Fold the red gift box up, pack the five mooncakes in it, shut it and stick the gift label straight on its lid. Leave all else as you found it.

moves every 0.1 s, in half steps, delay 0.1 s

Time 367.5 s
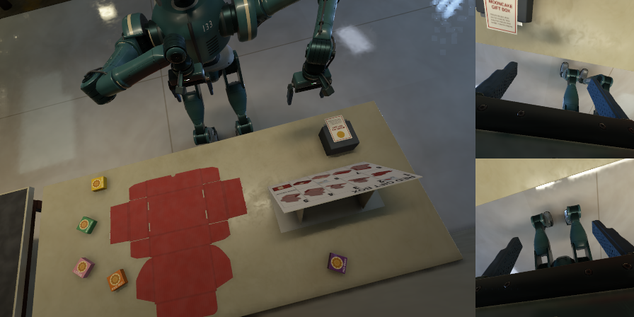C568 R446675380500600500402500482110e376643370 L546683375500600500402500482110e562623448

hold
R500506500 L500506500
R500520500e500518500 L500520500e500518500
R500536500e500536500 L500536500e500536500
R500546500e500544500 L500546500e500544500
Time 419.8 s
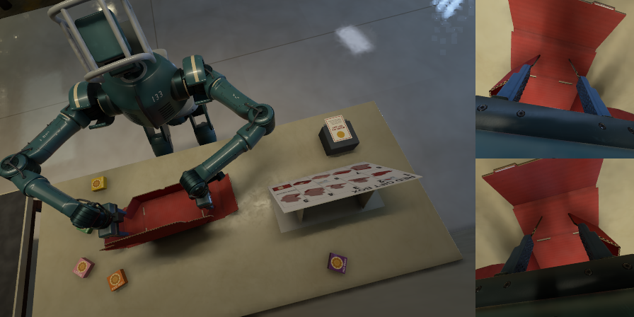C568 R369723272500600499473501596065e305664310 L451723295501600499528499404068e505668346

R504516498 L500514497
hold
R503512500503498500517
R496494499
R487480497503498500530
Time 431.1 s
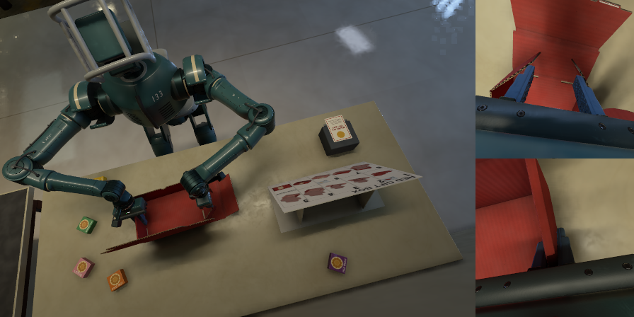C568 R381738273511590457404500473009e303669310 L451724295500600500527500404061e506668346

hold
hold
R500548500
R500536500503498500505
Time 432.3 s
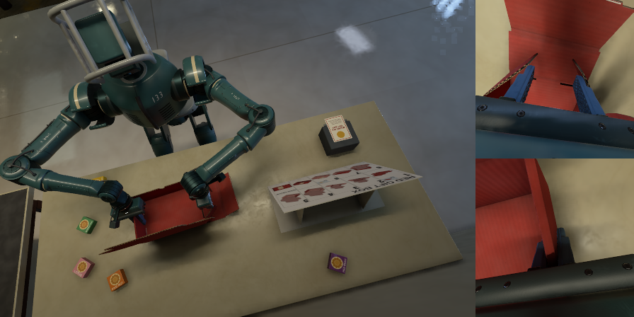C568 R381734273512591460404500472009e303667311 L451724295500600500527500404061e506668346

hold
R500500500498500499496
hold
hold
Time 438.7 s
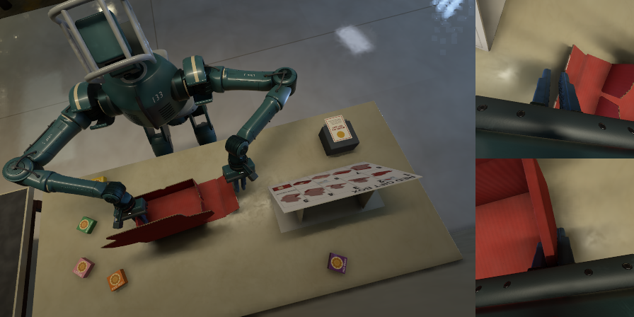C568 R381739273511591461404500472009e304669310 L483725302495589455407479469014e528675389

L503550500
hold
hold
hold
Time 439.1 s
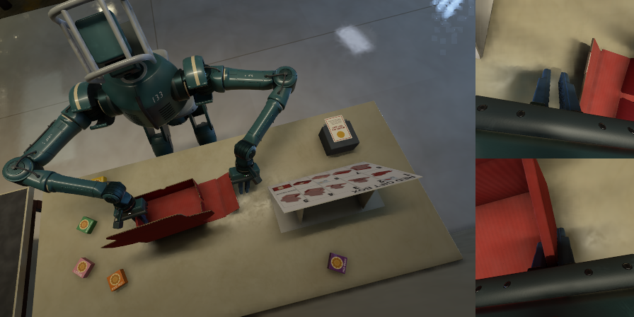C568 R381739273511591461404500472009e304669310 L485735303491588453407476474014e529678392

hold
L500502497
L482506493499500504503
L453512488498500512500
L435512482498500516497
L433508478496500518500
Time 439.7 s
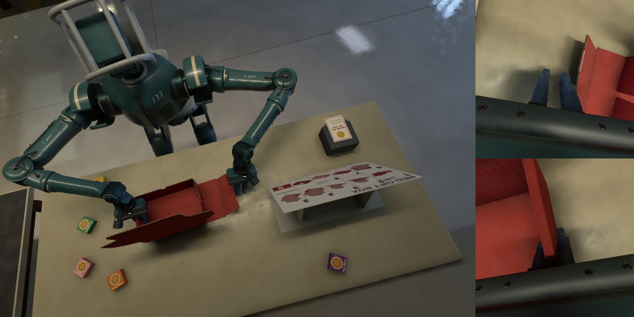C568 R381739273511591461404500472009e304669310 L478737301486587452408471474017e528679387

L442504480496500515500
L459500488
L474490494499500502507
L486476499
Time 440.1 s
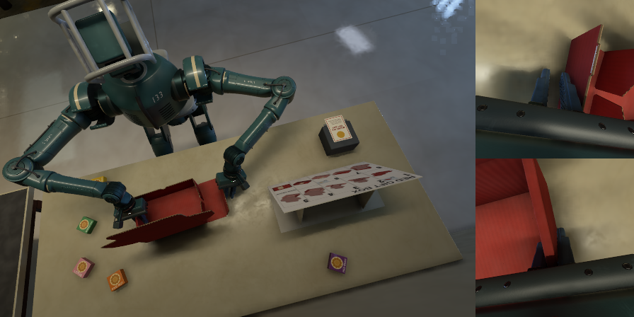C568 R381739273511591461404500472009e304669310 L468737298480584450411463474017e527679382

L485462496500502503516
L476456491499500507500e495482491
L464456487498500512520
L457462486496502515500
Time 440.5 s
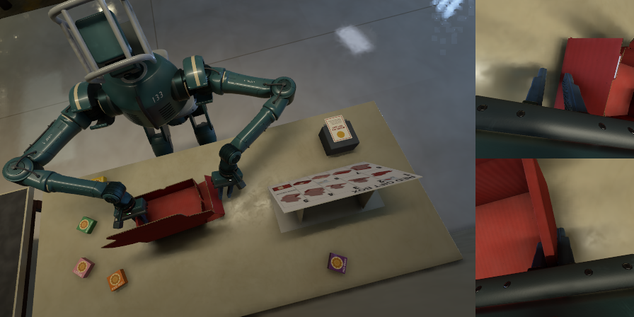C568 R381739273511591461404500472009e304669310 L464730297478584450412461474027e526677380

L455474490493502518520
L453488491494500521500
L450496489496500518513
L447498486
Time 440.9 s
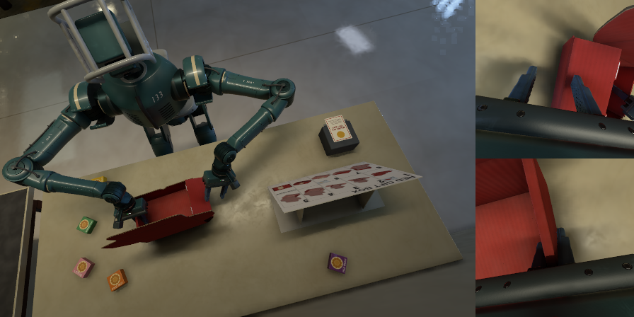C568 R381739273511591461404500472009e304669310 L455723294467578446417449476056e525677377

L446498485502502497500
L447498486506502487500
L450500486506502477494e457472422
L456506488509500469500e446470416
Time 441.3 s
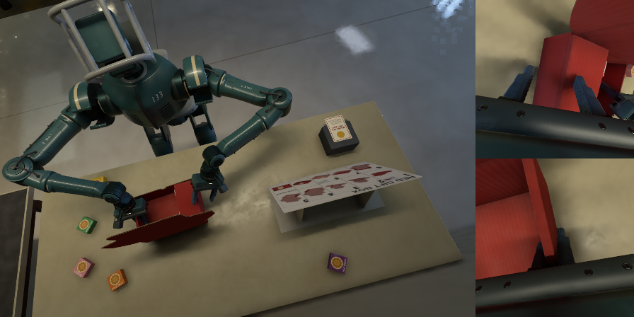C568 R381739273511591461404500472009e304669310 L444722291468579447417450476063e521676366

L467512489510500465491e440470421
L479518494510500465500e441474433
L492522497508500471503
L498528499505500484500
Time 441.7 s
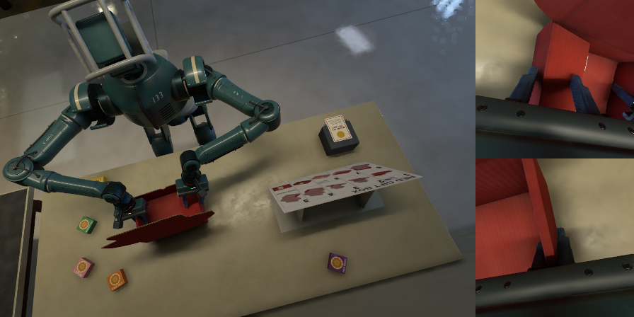C568 R381739273511591461404500472009e304669310 L436723289489587453407473473053e509670350

L503532500503500492494
L507530501502502494500
L510526500502502491484
L513524500504500488500
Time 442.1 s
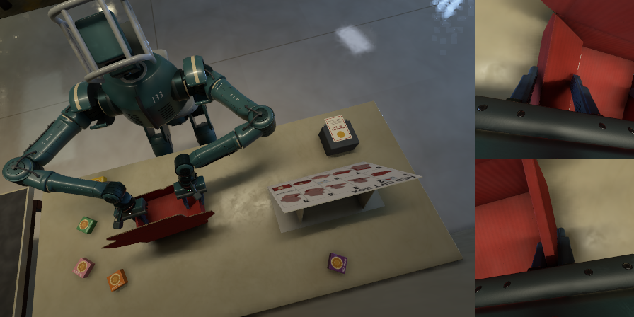C568 R381739273511591461404500472009e304669310 L437729289497589455405483473049e506670346

L512520502506500487490
L510516500505500484489
L512512502504500485486
L513514503504498488500
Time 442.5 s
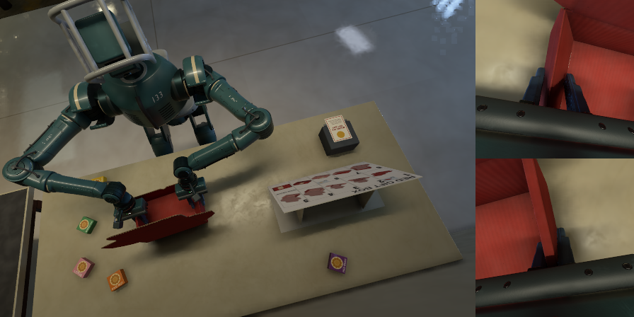C568 R381739273511591461404500472009e304669310 L439732290506591458404494473030e503670343

L510514503503500492500
hold
L507510501502500497491
hold
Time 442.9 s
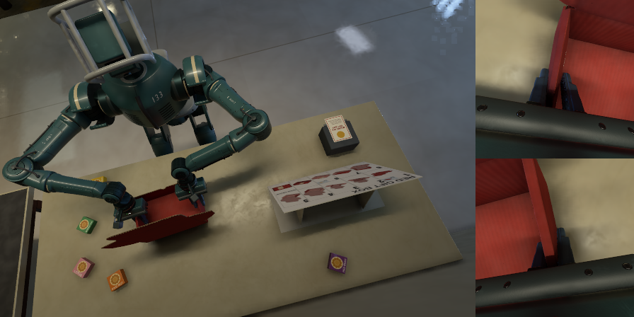C568 R381739273511591461404500472009e304669310 L440734290511591459404499473021e502670342

L504506498
hold
L502506497502500501492
L501506498
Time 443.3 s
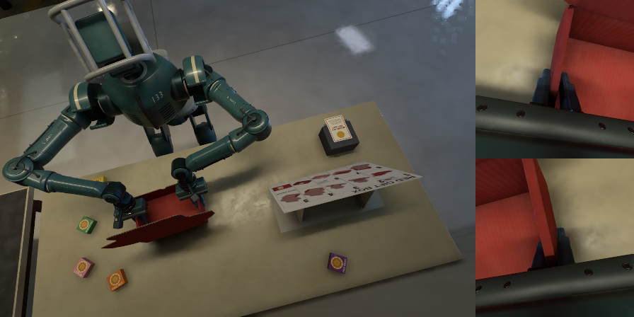C568 R381739273511591461404500472009e304669310 L440734290512591459404500473015e502670342

hold
hold
L500504497500500500496
hold
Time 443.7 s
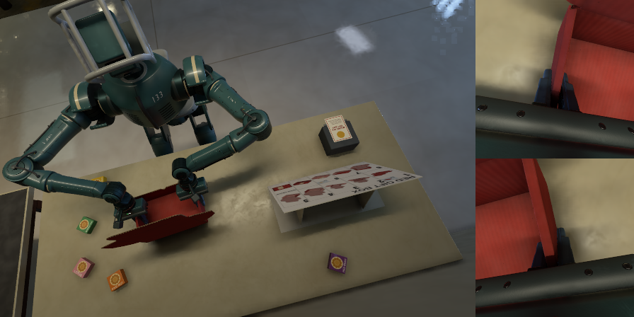C568 R381739273511591461404500472009e304669310 L441734291512591460404500472011e502670342

hold
hold
L497504498500502500497
hold
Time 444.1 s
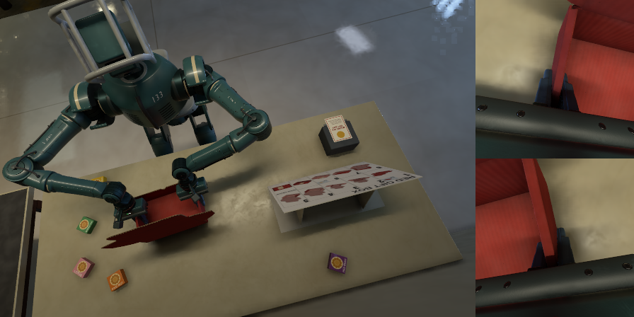C568 R381739273511591461404500472009e304669310 L441734291512591460404500472010e502670342

hold
hold
L497512498
L497520498
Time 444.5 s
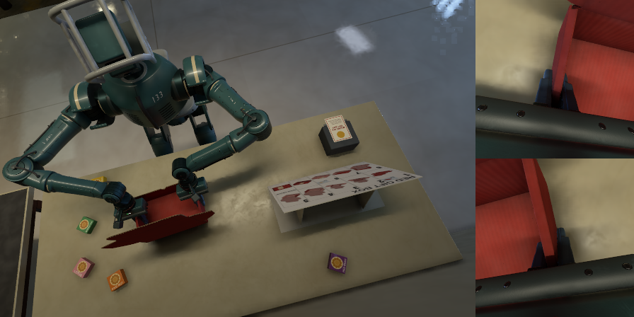C568 R381739273511591461404500472009e304669310 L441734291512591459404501472010e502670342

L497530498
L497538498
L497538498
L496538499
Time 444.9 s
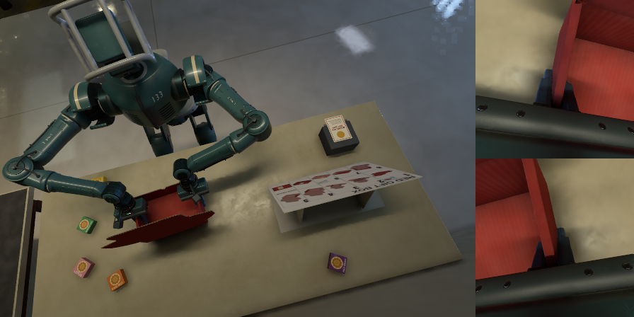C568 R381739273511591461404500472009e304669310 L441737290513590459404500472010e502671342

L496542499
L496544499
L497544498
L497544498502504501500
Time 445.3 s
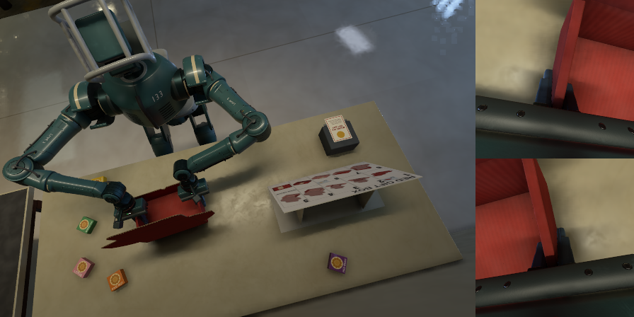C568 R381739273511591461404500472009e304669310 L441738290513590459404501471010e501672342

hold
hold
hold
hold
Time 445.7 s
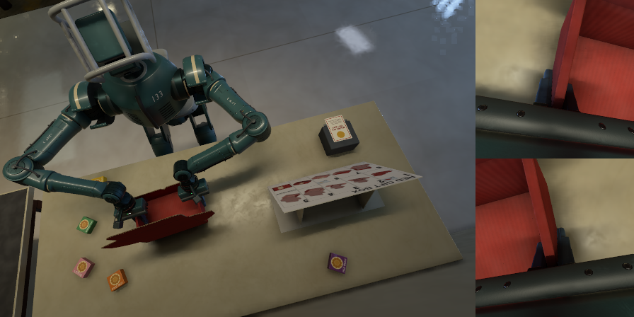C568 R381739273511591461404500472009e304669310 L441739291513591461404501471010e501672342

R503504500497502498511 L497542495499504502504
R503494500497502498523
R501476498 L498540496497502500497
R500456497497500500512 L501540496495500496500
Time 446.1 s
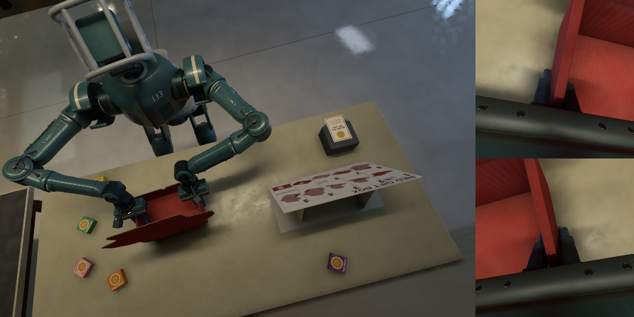C568 R382738274512591461404500472023e304669310 L441739291510592462404499472014e502673342

R498440496
R497428495500500500515 L499540494495500496518
R497424495 L501538496495500493500
R489430494503504500538 L504538495497500490517
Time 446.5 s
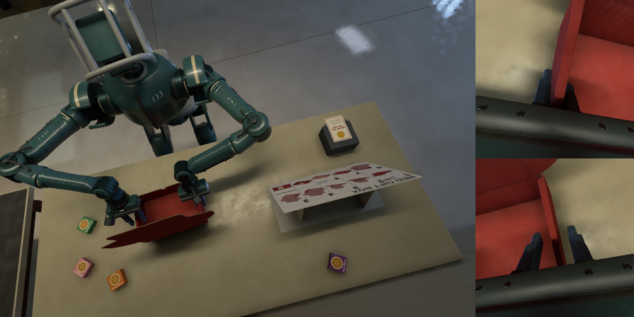C568 R381725274512591459404500472044e302663312 L441739291511592462404500472015e502673342

R444460494508522499500e466480527 L507538498498500486500
R393490494514540498500e441496542 L508538496497500482500
R368504495517548498500 L508538496497498485500
R364506497518550499500 L505536497496498489500
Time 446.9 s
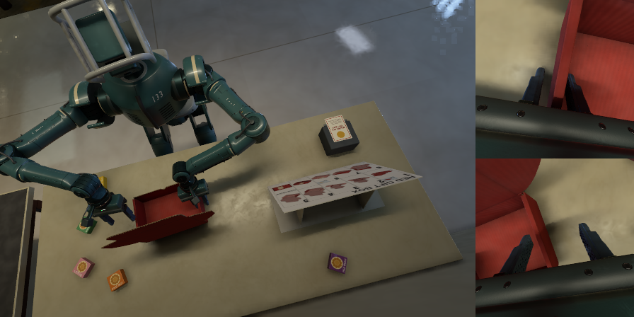C568 R365714273505593464400502493081e290660321 L442739291516592464404507474032e500672340

R360506496518552499500 L502526497495498493500
R363504496518552499500 L499512494493498499500
R366510495517550498500 L495480493489498507500
R377520497517546498500e465516544 L492444494490498510503
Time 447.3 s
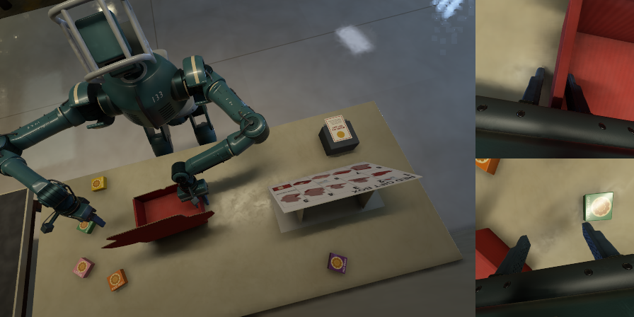C568 R338715273495597476404502528082e280664331 L441739291516592464404506474032e500671341

R422544502511530499500 L497420495492498507500
R468562502504512501500 L500418497496498502515
R493546502 L503424500
R500518500 L507428508500498500516e506458515
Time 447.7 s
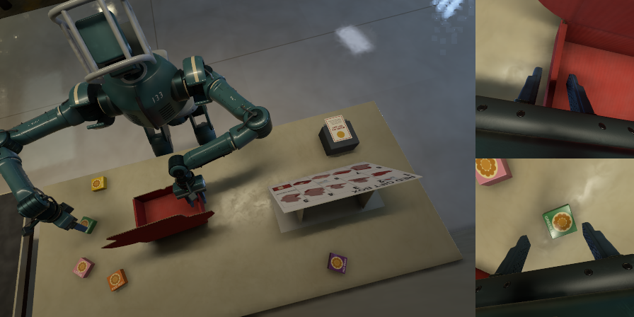C568 R320723273492599485413500549082e274668337 L441724290511591460404500472044e502665344

L540452537504492501500
L575478563509486505500
L593490576512482507500
L592490581513480506500
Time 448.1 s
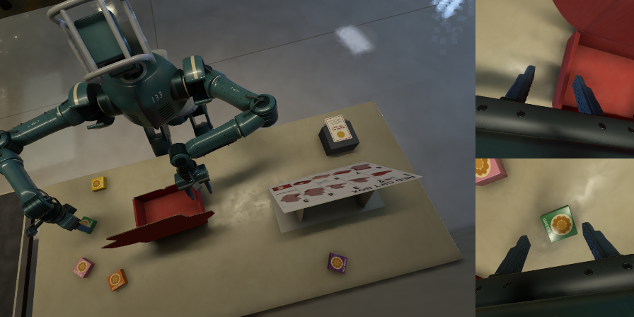C568 R320726273492599485413500549082e274669337 L449713298512593464406499467060e510660353

L593490579515480504500
L596492579513480506500
L595490576515480507500
L593486576515482507500
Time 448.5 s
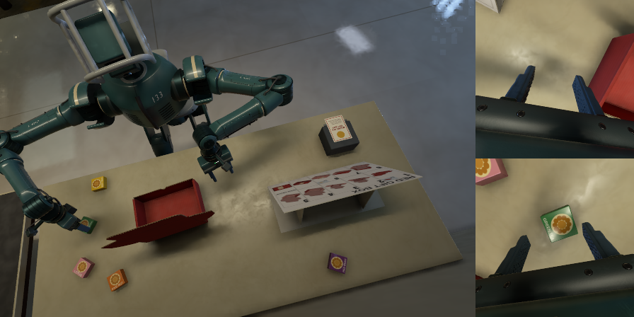C568 R320726273492599485413500549082e274669337 L470711316512596475412499453060e523664375

L585488570512484504500
L572492560510484503500
L541496535509490502500
hold
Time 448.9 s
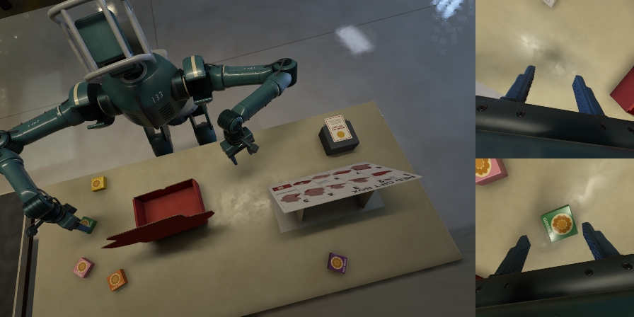C568 R320725273492599485413500549082e274669337 L488708331510598485419499442060e529670397

hold
hold
R491534498499488502500 L502500501
R481566495499476502500
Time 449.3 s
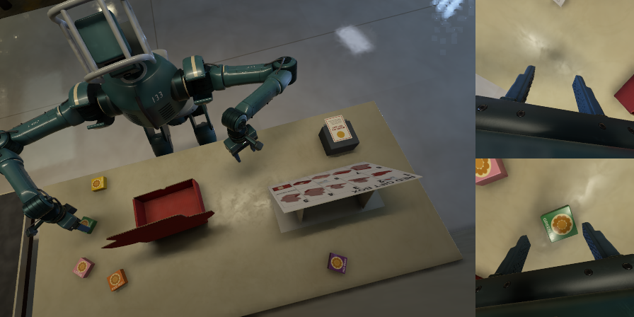C568 R320726273492599485413500549082e274669337 L489708332510599487419500441060e529671398

R484568498500482500500
R494550501500492500470
R499526502500498500500
R500508500
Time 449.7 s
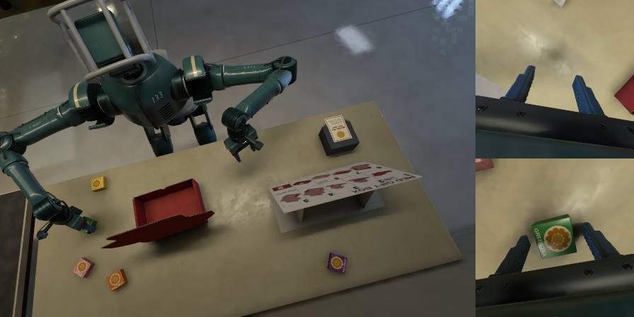C568 R317739272493598484407499538078e273672338 L490707332510599487419501441060e529671398

hold
hold
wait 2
R500500500500500500496
R500494500
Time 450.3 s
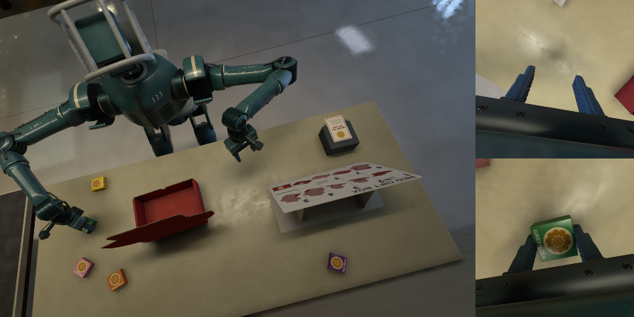C568 R317740272493599484407500538055e273673338 L490708332510599487419501441060e529671398

R501466498
R506432499
R513404503500498500500
R524392501500494500500e509468492
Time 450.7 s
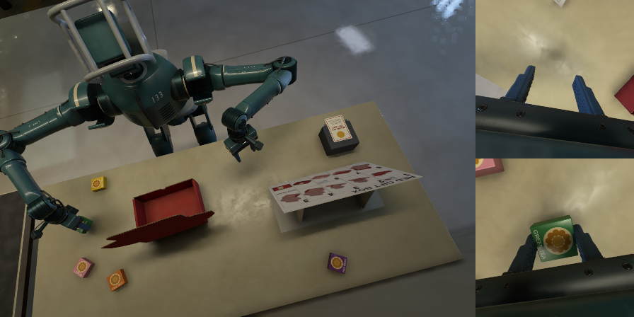C568 R318729272493598484407500538055e273671338 L490708332510599487419501441060e529671398

R558414498500486500500e525460472
R592448494502478501500
R609480492502472501500
R616496492500472500500
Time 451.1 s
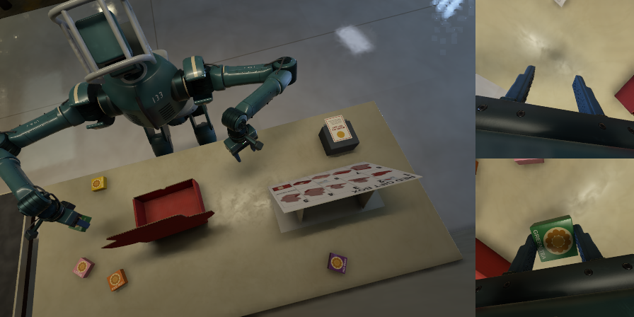C568 R336713271495599483402499522055e282662329 L490708332510599487419501441060e529671398

R620502493498472499500
R625500494500470497500e572480442
R624502492501470498500e580480444
R624504492500470500500e589486446 L500502500
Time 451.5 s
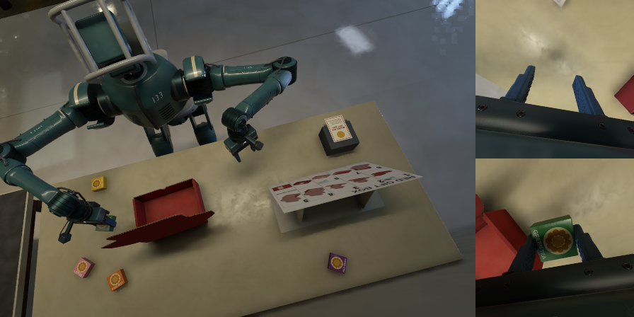C568 R360713270499599483400500503055e293659319 L490707332510599487419501441060e529671398

R623504493498470499500e591492453
R621502492498472499500
R611504492500474500500
R596502489500478500500
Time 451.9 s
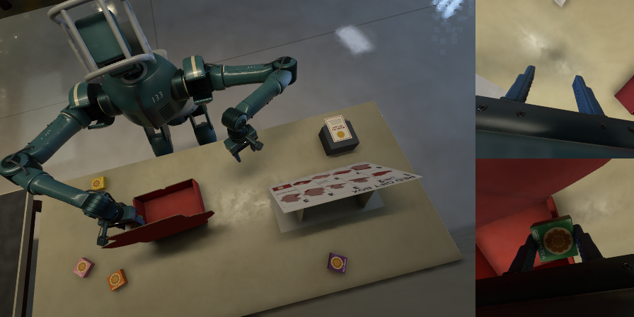C568 R387714269502599483402499481055e314657308 L490708332510599487419501441060e529671398

R556500494498486499500
R515500497
R498500499
hold
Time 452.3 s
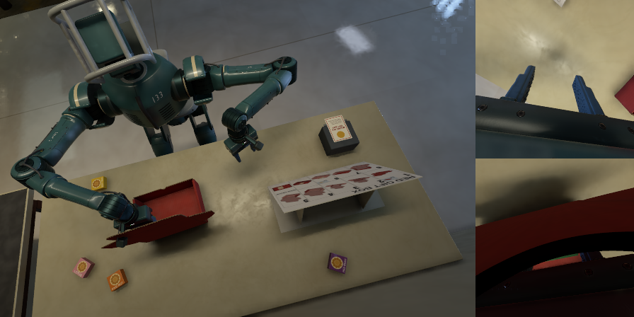C568 R398714268504598483404499472055e326658305 L490708332510599487419501441060e529671398

R500506500
R497534500
R497566500
R496578502
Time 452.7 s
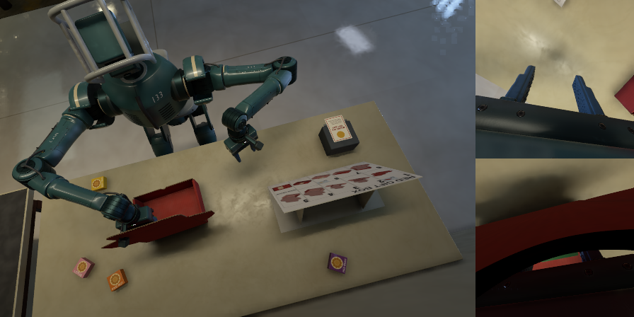C568 R397720268504598483404499473055e325659305 L490708332510599487419501441060e529671398

R496574502
R497556500
R500540500
R500532500e504508498
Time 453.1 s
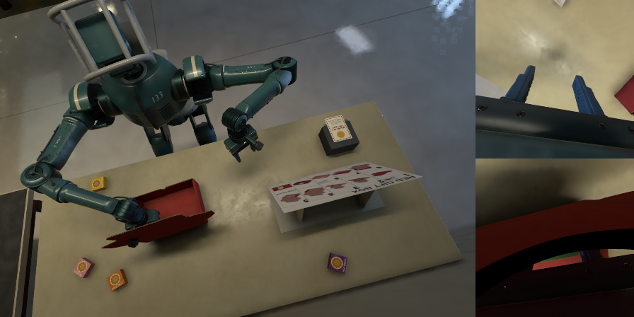C568 R397734268504598483404499473055e325667303 L490708332510599487419501441060e529671398

R500530500
R500518500
R500506500500500500514
R500498500500500500507
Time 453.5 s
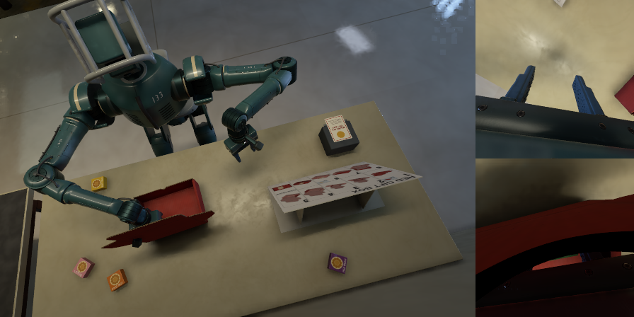C568 R397739268504598483404500473055e325669303 L490708332510599487419501441060e529671398

R500490500
R498458499
R497424498
R492396504
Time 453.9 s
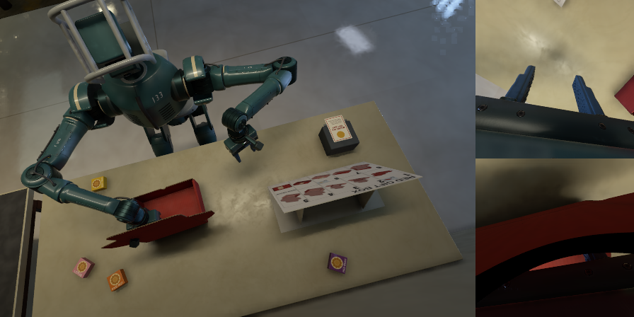C568 R396730268504598483404500473062e324665304 L490708332510599487419501441060e529671398

R479388514503500500500
R445422540504500501500
R412468568506498502519
R393494576506498502500e393494548
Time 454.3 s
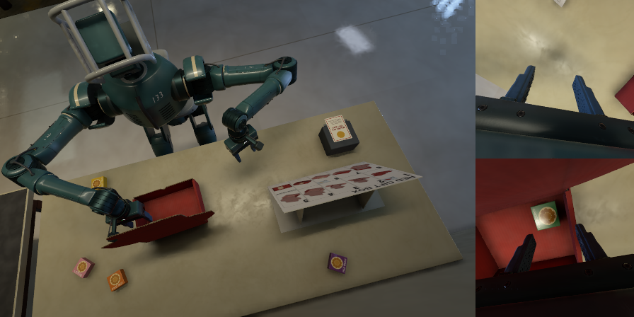C568 R388713274504599485404500472062e317658307 L490708332510599487419500441060e529671398

R390502574508498503500
R392504575509498502500
R392506578509498502500
R391502579508498503500
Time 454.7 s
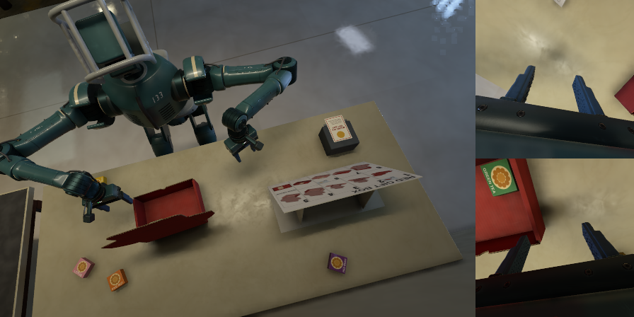C568 R364713290503599489404500471081e294659319 L490708332510599487419500441060e529671398

R389498578508498503500
R388502580509498502500
R388510580509498502500
R393522576508498503500
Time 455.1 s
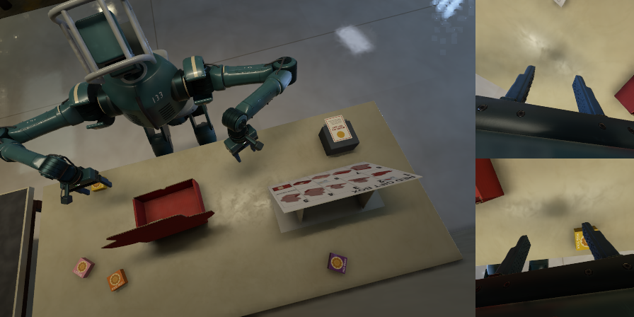C568 R339713307502600494405501469081e273667340 L490708332510599487419500441060e529671398

R403534571508498503500
R438552543
R475562516503500502500
R493542502
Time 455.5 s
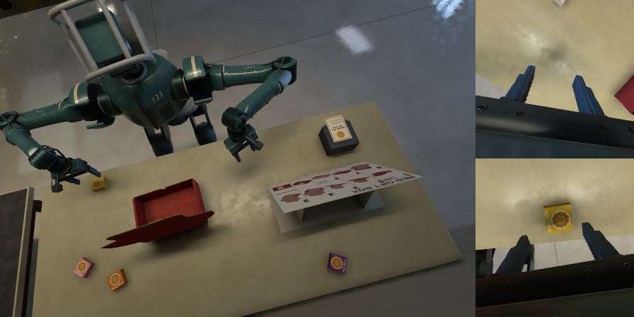C568 R322722319501600497405501468081e263679364 L490708333510599487419500441060e529671398

hold
R500502500
hold
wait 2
R498534496502508501500
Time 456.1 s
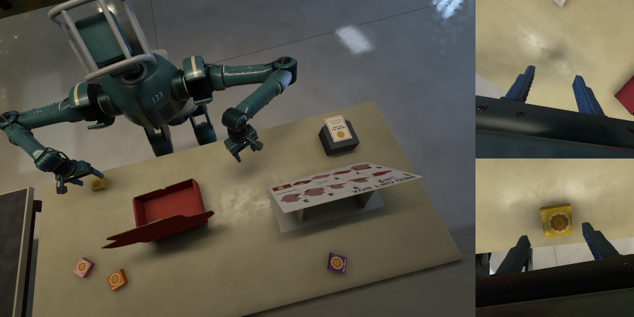C568 R322725319501600498405500468081e263680365 L490708332510599487419501441060e529671398

R498568493502514501500
R499572494500510500500
R500560497500504500471
R500534500
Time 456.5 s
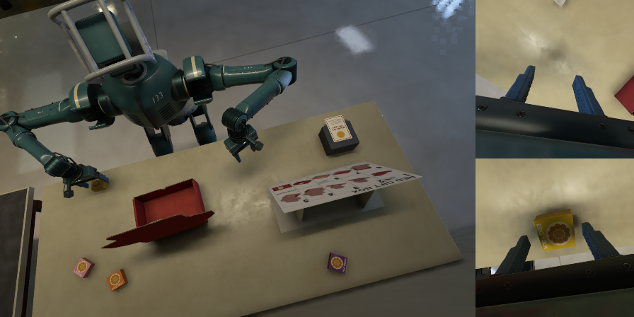C568 R322737318500600499403500474081e263680365 L490708332510599487419501441060e529671398

hold
hold
hold
R500500500
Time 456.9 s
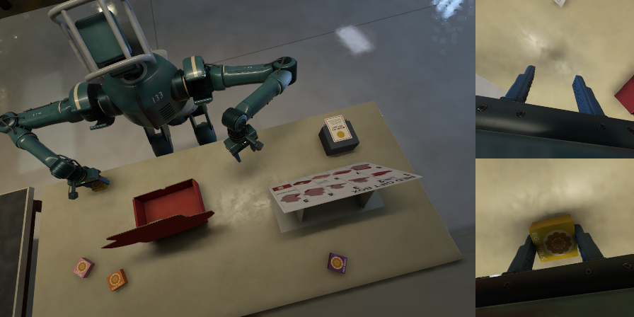C568 R322741318500600499403500475055e263680364 L490708332510599487419501441060e529671398

hold
R500500500500500500496
R500494500
R501462498
R505424497
R517398495
